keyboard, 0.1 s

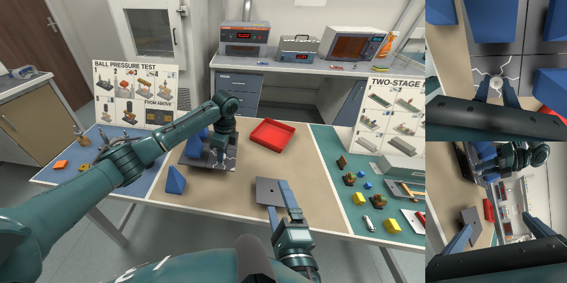R 166 406 225, 1 4 100, 0 -100 4, 110. L 35 444 416, 0 100 0, 42 0 91, 26. Base. Camera 515, 0 67 74, 100 0 0

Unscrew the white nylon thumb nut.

L> x5
